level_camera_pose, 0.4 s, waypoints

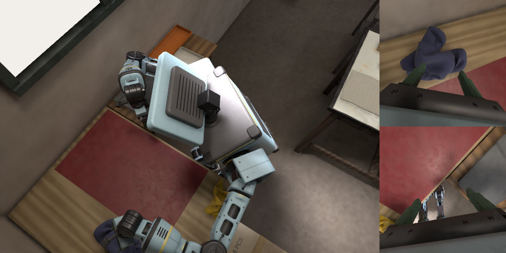R -237 1137 609, 0 100 0, -39 0 92, 110. L -301 1170 54, -42 88 -20, -42 1 91, 80. Base. Camera 1364, 0 90 44, 100 0 0
R441784402500600500461500592110 L425793264458588480458501591080 B500500500

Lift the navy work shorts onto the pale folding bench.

L418794258452585477458500591080
